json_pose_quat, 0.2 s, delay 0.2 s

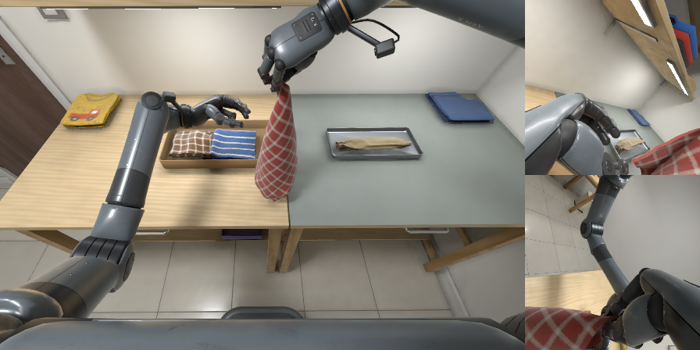R 540 -29 392, 37 29 -88, -50 86 8, 0, tips 16 40 124, 24 52 125, 6 52 125, -14 42 56. L 619 58 235, -31 -92 -24, -95 32 0, 30, tips 17 -24 123, 26 -70 125, 6 -70 124, -13 -40 67. Base. Head 0 54. Camera 124 0 651, 58 0 -81, 0 -100 0
{"right": {"position": [0.540, -0.029, 0.392], "rotation": [0.221, -0.243, 0.939, 0.100], "gripper": 0.000, "thumb": [0.016, 0.040, 0.124], "index": [0.024, 0.052, 0.125], "middle": [0.006, 0.052, 0.125], "ring": [-0.014, 0.042, 0.056]}, "left": {"position": [0.619, 0.058, 0.235], "rotation": [0.500, 0.462, -0.639, 0.359], "gripper": 0.030, "thumb": [0.017, -0.024, 0.123], "index": [0.026, -0.070, 0.125], "middle": [0.006, -0.070, 0.124], "ring": [-0.013, -0.040, 0.067]}, "base": [0.000, 0.000, 0.000], "head": [-0.001, 0.949]}

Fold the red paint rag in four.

{"right": {"position": [0.540, -0.028, 0.393], "rotation": [0.221, -0.244, 0.939, 0.100], "thumb": [0.022, 0.078, 0.103], "index": [0.022, 0.030, 0.116], "middle": [0.006, 0.035, 0.114], "ring": [-0.013, 0.042, 0.056]}, "left": {"position": [0.620, 0.049, 0.237], "rotation": [0.501, 0.459, -0.641, 0.356], "ring": [-0.013, -0.041, 0.067]}}
